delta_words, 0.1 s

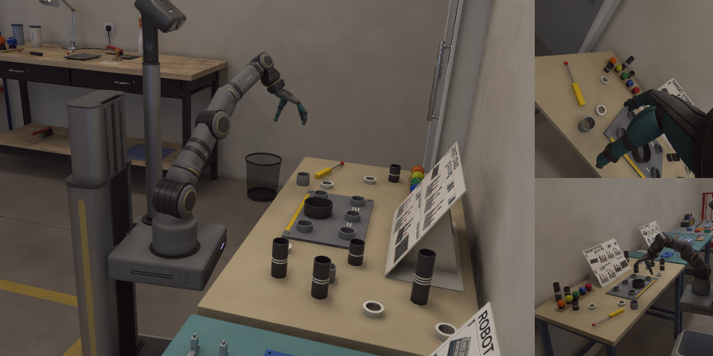R 102 465 1795, 0 100 0, 99 0 -16, 81, tips 13 -10 103, 18 89 104, 3 89 105. Base. Camera 701, 2 36 93, 100 -5 0

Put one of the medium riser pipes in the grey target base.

R up 1 near 1 tipaway 0 B546520466
